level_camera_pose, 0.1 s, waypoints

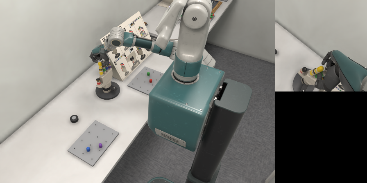R -202 816 1003, -2 100 -1, -88 -1 47, 17, tips 17 24 107, 17 70 108, 6 43 72, -10 41 63, -22 40 57. Base. Camera 1809, 0 71 70, 100 0 0
R450704501498600499412499547017t500500500i500500500m500500500r500500500l500500500 B500500500

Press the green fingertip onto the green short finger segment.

R450704501499600499412499548018i500501500m500501502r500499503l500500501
